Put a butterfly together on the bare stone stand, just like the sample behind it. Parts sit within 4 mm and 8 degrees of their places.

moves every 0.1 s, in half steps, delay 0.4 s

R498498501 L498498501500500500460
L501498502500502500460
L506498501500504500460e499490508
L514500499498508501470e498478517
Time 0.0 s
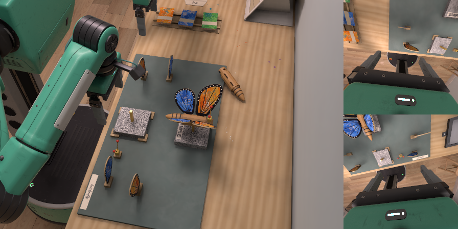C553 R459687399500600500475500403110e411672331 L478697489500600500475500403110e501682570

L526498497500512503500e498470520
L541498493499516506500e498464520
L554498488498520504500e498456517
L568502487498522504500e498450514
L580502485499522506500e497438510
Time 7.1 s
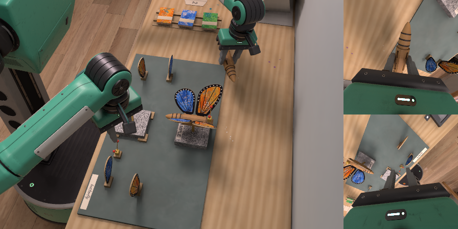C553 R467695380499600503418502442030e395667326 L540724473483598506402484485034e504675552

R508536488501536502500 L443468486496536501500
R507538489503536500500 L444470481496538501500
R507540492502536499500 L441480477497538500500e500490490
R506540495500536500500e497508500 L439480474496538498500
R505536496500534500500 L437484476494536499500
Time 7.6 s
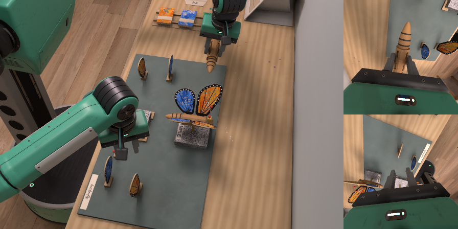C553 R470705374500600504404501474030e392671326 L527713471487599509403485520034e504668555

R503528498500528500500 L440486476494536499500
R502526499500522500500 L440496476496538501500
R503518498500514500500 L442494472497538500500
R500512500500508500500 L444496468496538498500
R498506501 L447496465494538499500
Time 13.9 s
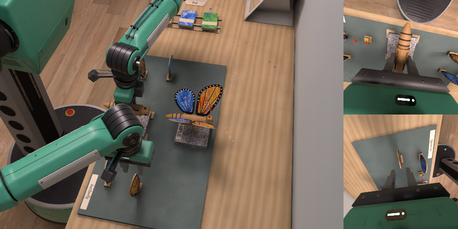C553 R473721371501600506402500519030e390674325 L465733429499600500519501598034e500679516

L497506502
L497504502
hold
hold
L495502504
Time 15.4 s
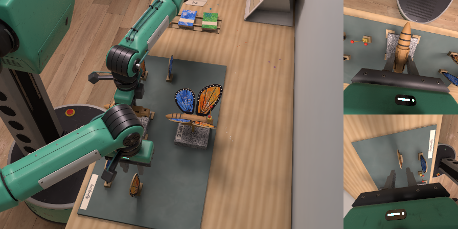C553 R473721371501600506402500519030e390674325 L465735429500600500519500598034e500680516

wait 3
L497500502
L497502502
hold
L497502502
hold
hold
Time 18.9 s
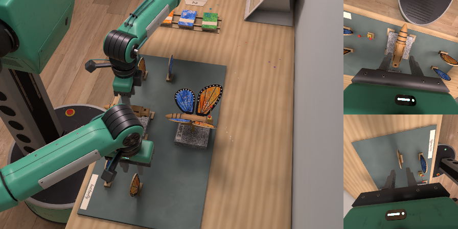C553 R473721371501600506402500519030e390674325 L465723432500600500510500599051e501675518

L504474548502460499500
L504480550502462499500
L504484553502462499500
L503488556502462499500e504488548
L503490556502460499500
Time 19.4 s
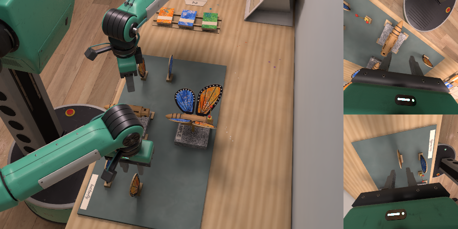C553 R473721371501600506402500519030e390674325 L466714442501600501476499597051e503670525

L505496555502460499500
L505498555502462499500
L505502555502462499500
L503502552502462499500
L501506550502460499500
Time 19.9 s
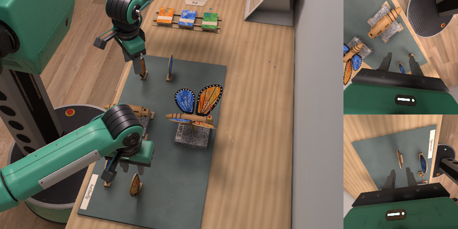C553 R473721371501600506402500519030e390675325 L467710456502600502442499582051e504667537

L501508550502460499500
L503514549502462499500
L505518545502462499500
L504520540502464499500
L503522533502466499500
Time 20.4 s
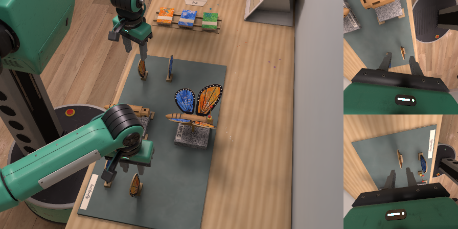C553 R473721371501600506402500519030e390674325 L469712469502600504417500556051e505667551

L502522522502474499500
L501520512500482500500
L499514506500490500500
L498510504500494500500e500498503
Re503496500
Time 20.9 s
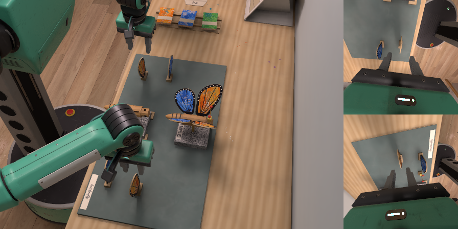C553 R473721371501600506402500519030e390674325 L470716479502600506404500528051e503669562

hold
L500498503
hold
hold
hold
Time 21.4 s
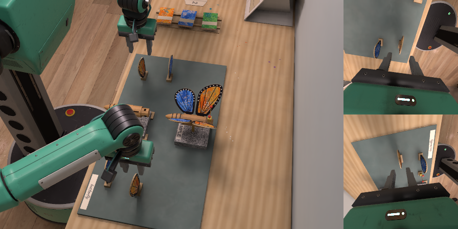C553 R473721371501600506402500519030e390675325 L471720480501600506402500518051e503670564

R498504504500500500490
R498512504
R498522504
R500528503
R500534503
R501538504
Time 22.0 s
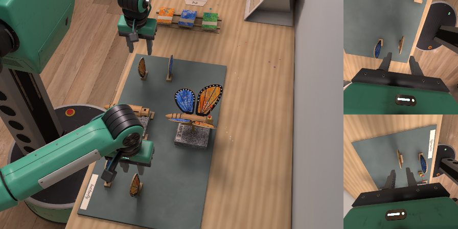C553 R473721371501600506402500519029e389674325 L471720480501600506402500518051e503670564

R501540504
R500538503
R498538504
R500534503
R498526504
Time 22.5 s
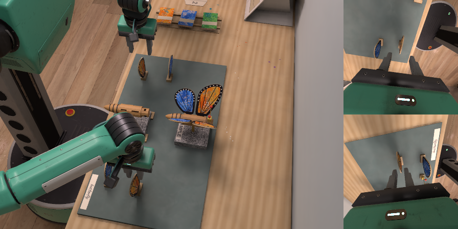C553 R473730371501600506402500519020e390676325 L471720480501600506402500518051e503670564

R498516504
hold
hold
hold
R498498501500500500480
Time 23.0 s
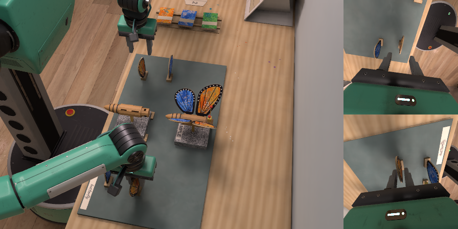C553 R473740372501600506402500519020e390679326 L471720480501600506402500518051e503670564

hold
hold
hold
R500498503
hold
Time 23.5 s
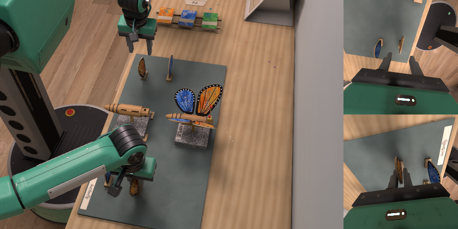C553 R473741372501600506402500519004e390680326 L471720480501600506402500518051e503670564

hold
R498496501
R498494501
R498490501
R498486501
R498482501
R498478501
R500474503
R498470504502498499500
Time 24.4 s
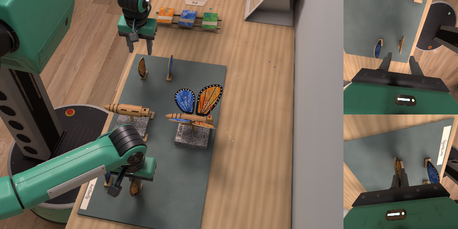C553 R473740372501600506402500519002e390680326 L471720480501600506402500518051e503670564

R496466508503494498500
R496464511502490496500
R497464515504484492500
R498466520506478488500
R496468524507474487500
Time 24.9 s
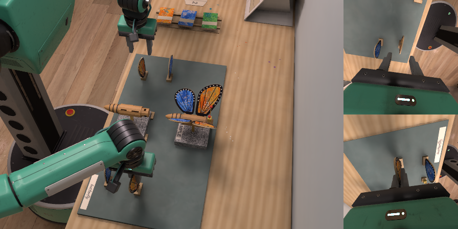C553 R473734372501600507402500518002e389678325 L471720480501600506402500518051e503670564

R495470529509470485500e483488495
R493474533509468485500
R496476537509466483500
R494478538509466483500
R491480537509468483500
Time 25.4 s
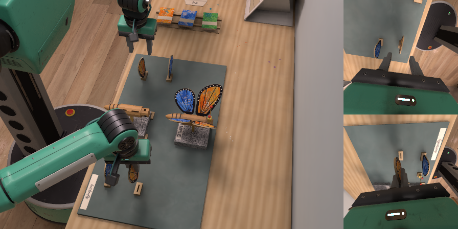C553 R473726376508599512400508502002e386676325 L471720480501600506402500518051e503670564

R491482537510468484500
R493484539509468485500
R493486539508468484500
R493490539509466483500
R491492540510466484500
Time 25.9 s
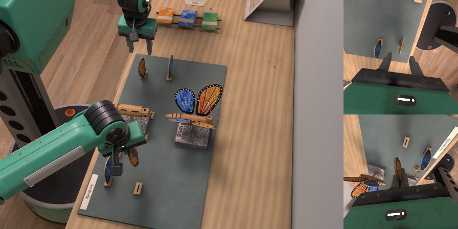C553 R471720385518595523407524473002e382675324 L471720480501600506402500518051e503670564

R493494539510468484500
R490494539509468483500
R489494537509468483500
R490496539509468483500
R493498539509466485500
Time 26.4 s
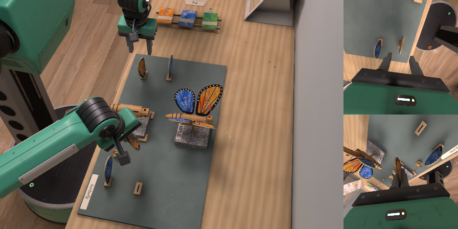C553 R470717395523590537424540449002e379675324 L471720480501600506402500518051e503670564

R492502542509466485500
R494504541509468483500
R494504538509468483500e511506501
R493504533508470484500
R495506529507472487500
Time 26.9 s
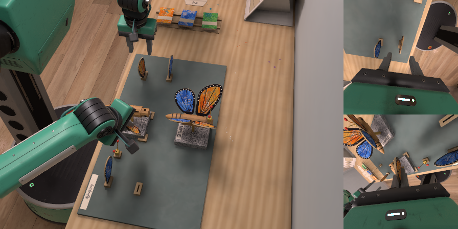C553 R468717405523583552449555434002e379677324 L471720480501600506402500518051e503670564

R495508527507476489500
R498506520504484492500
R498504514503490495500
R497502510502494496500
R498502507
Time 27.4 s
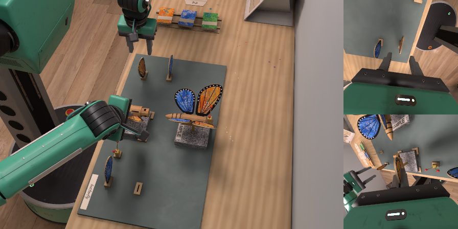C553 R467718414518575563479566428002e382679325 L471720480501600506402500518051e503670564

R499500506
hold
hold
hold
R500500503
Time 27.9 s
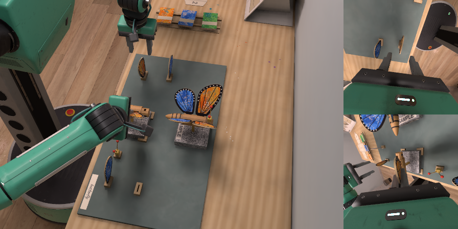C553 R467720417515573567489569428002e383681325 L471720480501600506402500518051e503670564

R501500504
R501502507
R499504508500502503500
R496506508
R497504505
hold
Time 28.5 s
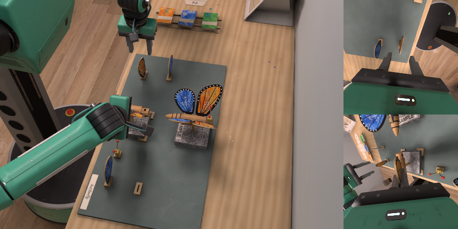C553 R467720417515573567489569428002e384682325 L471720480501600506402500518051e503670564

hold
R499500506
R499502506
R501502507
R499504508
hold
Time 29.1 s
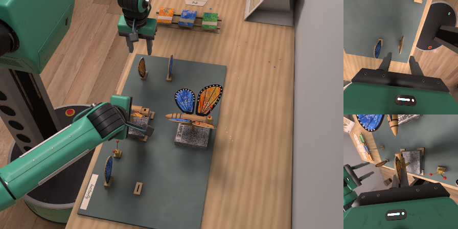C553 R467722418515573567487568428002e385682325 L471720480501600506402500518051e503670564

R499500506
hold
hold
R500498503
hold
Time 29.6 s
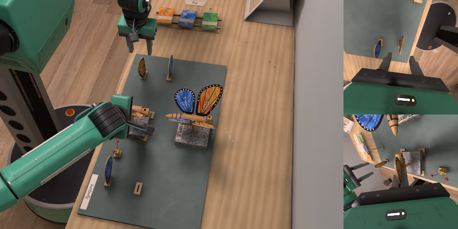C553 R467723420515573567487568428002e386683325 L471720480501600506402500518051e503670564

hold
R498500504
hold
R499502506
R499504506
R501504507
R501502507
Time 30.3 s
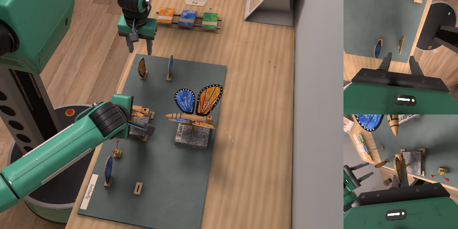C553 R467723420515573567487568428002e386683326 L471720480501600506402500518051e503670564

R499502506
R498502507
hold
hold
R498500504
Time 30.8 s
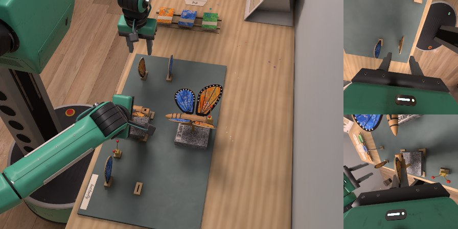C553 R468724421515573567487568428002e387684326 L471720480501600506402500518051e503670564

hold
R498498501
R497496500
hold
hold
hold
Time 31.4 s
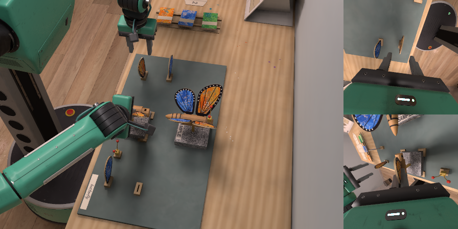C553 R468724421515573567487568428002e387684326 L471720480501600506402500518051e503670564

hold
R500500503
hold
R499502506
hold
hold
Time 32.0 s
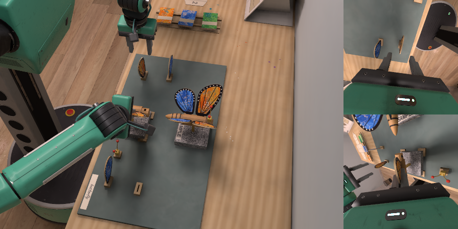C553 R467724420515573567487568428002e387684326 L471720480501600506402500518051e503670564

hold
R498500504500500500524
R497498502
hold
hold
R498496501
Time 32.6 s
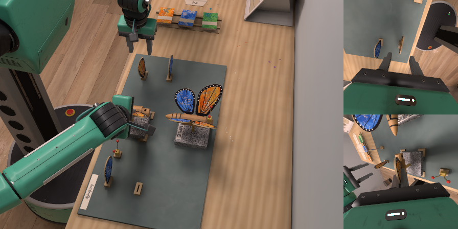C553 R468724421515573567487568428002e387684326 L471720480501600506402500518051e503670564

R498494501
R499494498
R496492495
R497488492
R497486492
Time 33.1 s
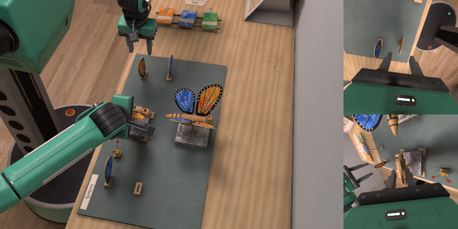C553 R467724421515573567487569428026e387684326 L471720480501600506402500518051e503670564

R495484491
R496482488
R497480487
R499480486
R498480484
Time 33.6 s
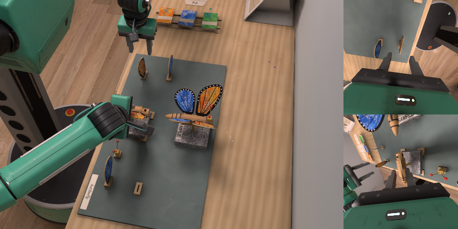C553 R467722419515573567487569428026e385683325 L471720480501600506402500518051e503670564

R496478482
R495478481498502501500
R495478481497506502500
R494478482497512505500
R492480483495518509500
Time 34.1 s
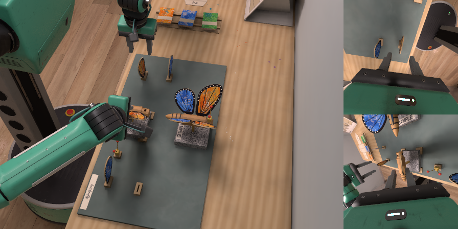C553 R466717414515573567487569428026e382681325 L471720480501600506402500518051e503670564

R491482482494524512500
R489484483494530515500
R485486481492532516500
R481490482490532516500
R479502486490532516500
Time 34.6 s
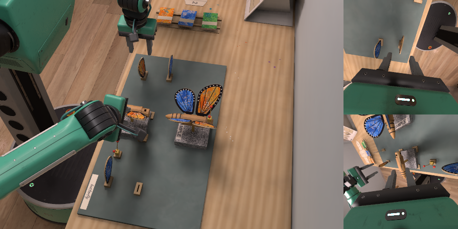C553 R465711408518576563476565428026e377677324 L471720480501600506402500518051e503670564

R480512491492532516500
R484518492492532516500
R488522494491532517500
R489524496491532517500
R492524499490532516500e517498499
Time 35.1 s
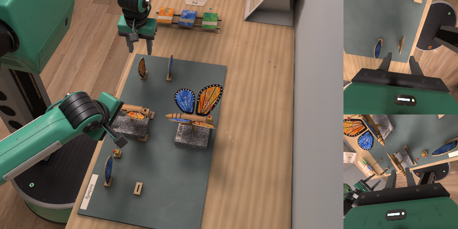C553 R461710404523582552449556434026e372674324 L471720480501600506402500518051e503670564

R492526499490532516500
R493528501492532516500
R492530499492532516500
R494528499491532517500
R494526499491532517500
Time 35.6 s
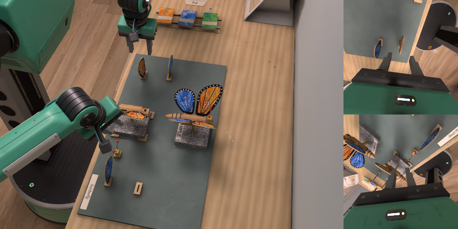C553 R458717402523590537422540452026e372674324 L471720480501600506402500518051e503670564

R497524500490532516500
R494524499491532515500
R494526499492532516500
R494526499491532517500
R496522501490532516500
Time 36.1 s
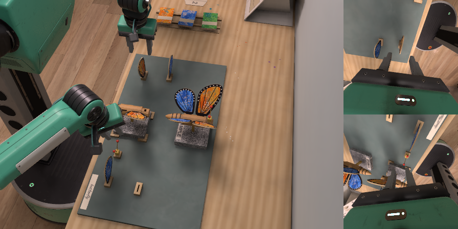C553 R457725401517595524406523476026e379676324 L471720480501600506402500518051e503670564

R496518501491528515500
R496516501493526513500
R497512500495520509500e525500506
R498508501496514508500
R498504501498508504500
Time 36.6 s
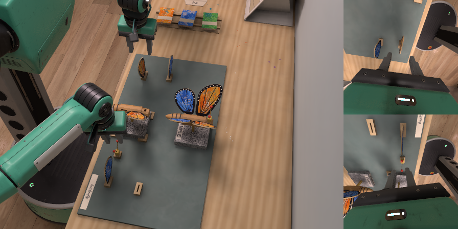C553 R456732401508599513400508504026e388679325 L471720480501600506402500518051e503670564

R497502502498504501500
hold
hold
hold
R498504504500500500496
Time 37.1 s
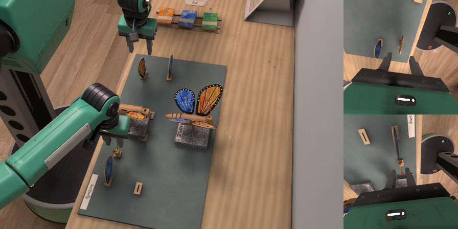C553 R456735400502600509402500518026e393680326 L471720480501600506402500518051e503670564

R497510502
R498518501
R500524500
R498530501
R495532504
R497532505498502501500
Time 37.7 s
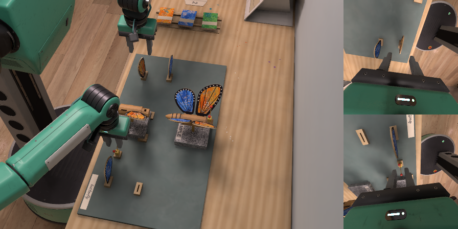C553 R455737400502600508402500519022e393680326 L471720480501600506402500518051e503670564

R497530505
R500522503
R500512503
R500504503
hold
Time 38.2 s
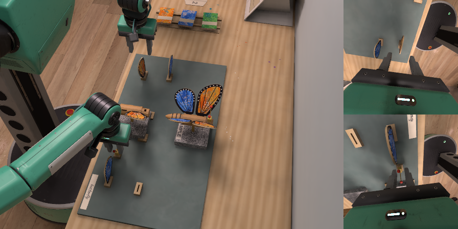C553 R455745401501600508402500520022e393683327 L471720480501600506402500518051e503670564

hold
hold
R498498501500500500478
hold
hold
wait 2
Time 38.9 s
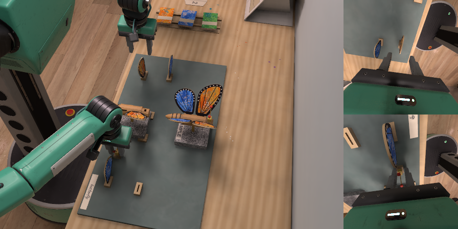C553 R455748401501600508402500520022e394685327 L471720480501600506402500518051e503670564

hold
R497496502
R497492502
R497484502
R497476502
R496466501
R494460502
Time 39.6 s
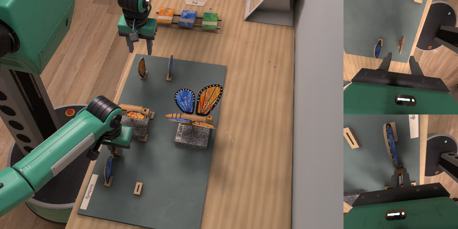C553 R456748401501600508402500520011e393685327 L471720480501600506402500518051e503670564

R494456502
R494452505
R493448511
R492448516
R493446521503500500500e515480503
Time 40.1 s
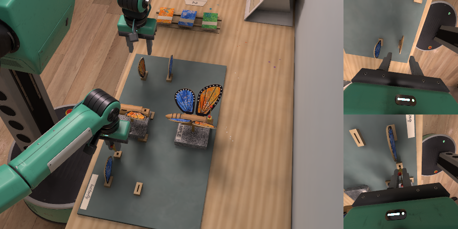C553 R455740401501600508402500520011e393683327 L471720480501600506402500518051e503670564

R494446525 Le500506500
R500448528e529482505
R503452533
R511454540502498499500
R514464543503498500500
